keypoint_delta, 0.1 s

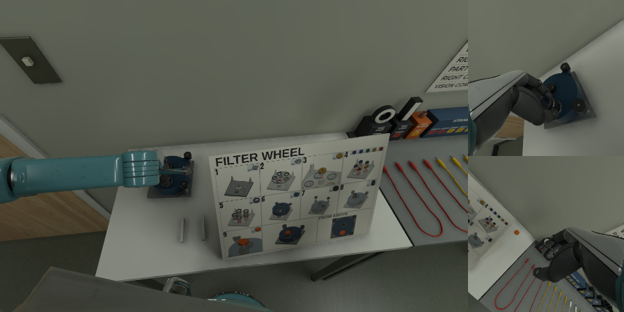R 506 279 260, 0 100 0, -21 0 98, 34, tips 15 22 125, 24 72 125, 6 71 125. L -207 539 340, -1 100 0, 35 0 -94, 26, tips 17 -26 124, 24 -67 125, 6 -67 125. Base. Head 10 52. Camera 621, 0 79 61, 100 0 0

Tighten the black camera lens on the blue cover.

R499499500500501499500501499t500500500i500500500m500500500 L499500500495500513506501485t497484496i499508498m500507497 B500500500
